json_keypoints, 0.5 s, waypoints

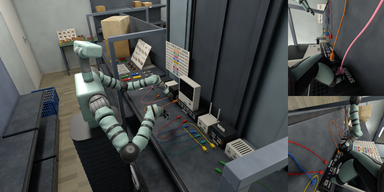R 433 -258 119, 68 -18 -72, 25 97 0, 14, tips 13 21 104, 13 58 106, 6 36 62. L 630 64 47, 64 -1 -77, 1 100 -1, 3, tips 18 -28 104, 13 -50 105, 6 -38 52. Base. Camera -10 -1087 882, 27 80 -53, 93 -36 -7
{"right": {"points": [352.0, -236.9, 204.7, 428.7, -274.4, 118.8, 437.2, -241.4, 118.7], "thumb": [12.8, 20.6, 104.3], "index": [12.9, 58.1, 105.5], "middle": [5.5, 36.5, 62.3]}, "left": {"points": [552.9, 66.1, 139.1, 629.9, 76.0, 46.9, 629.8, 52.8, 47.1], "thumb": [17.9, -28.0, 103.6], "index": [13.4, -50.0, 104.8], "middle": [5.7, -37.8, 52.5]}, "base": [0.0, 0.0, 0.000]}

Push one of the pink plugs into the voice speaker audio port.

{"right": {"points": [355.2, -236.7, 203.7, 431.7, -274.3, 117.6, 440.2, -241.2, 117.4], "thumb": [13.1, 20.4, 104.3], "index": [12.8, 58.0, 105.1], "middle": [5.5, 36.7, 61.6]}, "left": {"points": [556.0, 67.5, 137.5, 633.3, 77.2, 45.5, 633.3, 54.7, 45.9], "thumb": [17.5, -27.3, 103.6], "index": [13.7, -50.8, 105.1], "middle": [5.6, -38.0, 52.9]}, "base": [0.2, 0.0, 0.000]}
